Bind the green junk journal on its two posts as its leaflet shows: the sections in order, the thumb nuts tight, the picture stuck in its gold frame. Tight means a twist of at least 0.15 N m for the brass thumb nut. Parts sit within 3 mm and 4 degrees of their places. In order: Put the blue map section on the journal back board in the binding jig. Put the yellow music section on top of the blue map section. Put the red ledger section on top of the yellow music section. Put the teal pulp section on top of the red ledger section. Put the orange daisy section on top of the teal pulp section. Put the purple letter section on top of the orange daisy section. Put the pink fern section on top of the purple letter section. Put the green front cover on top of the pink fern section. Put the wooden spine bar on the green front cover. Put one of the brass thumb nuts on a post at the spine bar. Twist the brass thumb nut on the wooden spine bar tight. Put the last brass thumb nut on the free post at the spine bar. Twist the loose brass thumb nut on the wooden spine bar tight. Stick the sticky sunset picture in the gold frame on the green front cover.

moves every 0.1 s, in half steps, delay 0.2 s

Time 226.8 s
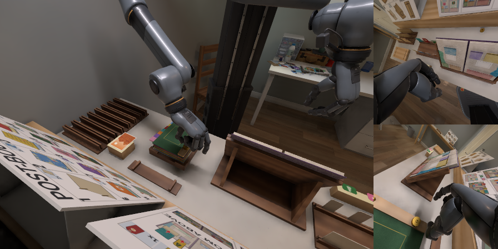C540 R511602340497600493585499447038t517512614i527588624m506544575r487540566e451503415 L594562350488590543458456580010t517467624i525440624m506439625r486439621e650533412

R545522397481482509500t500506499i499490496
R543522397480484507500i499493499
R545524399480484507500i499495500
R547526396481482509500i500497500
R545526401481484509500e560526418
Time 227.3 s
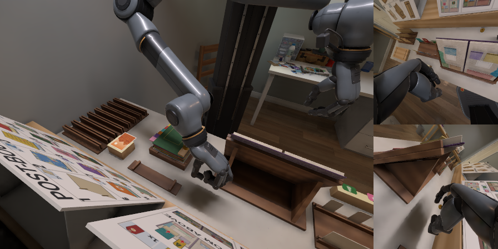C540 R523609311492596474592498462017t517524608i526570609m506544575r487540566e462518395 L594562350488590543458456580010t517467624i525440624m506439625r486439621e650533412

R540520411484486507500t500498500e555516428
R531516432486488505500t501504499i500494498m500500498r500500499
R519510455490492503500t500501500i500499500m500500499r500500501
R508506475494496502500t501505499i500496499m500500499r500500499
R503502490t500499500i500503501m500500501r500500501
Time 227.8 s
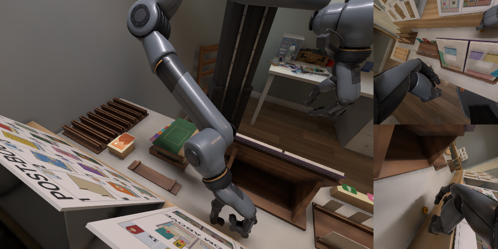C540 R534615285490590458597500476014t517524607i526566609m506544575r487540566e476523373 L595562349488590543458456580010t517467624i525440624m506439625r486439621e650533412

hold
R500500500
hold
R500502500t500504500i500495500
R500510500
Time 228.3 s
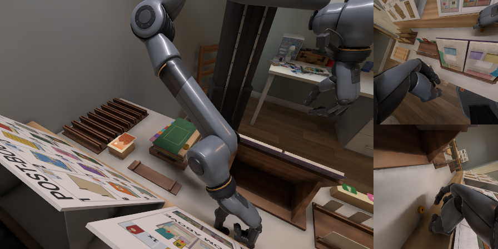C540 R535616282490589456597500477014t518525607i526567609m506544575r487540567e479523370 L594562350488590543458456580010t517467624i525440624m506439625r486439621e650533412

R498518500i500495500
R498526498t500502500i500495500
R498530498t500502500i500495500
R500532500t500502500i500495500
R500528502t500503500i500495500
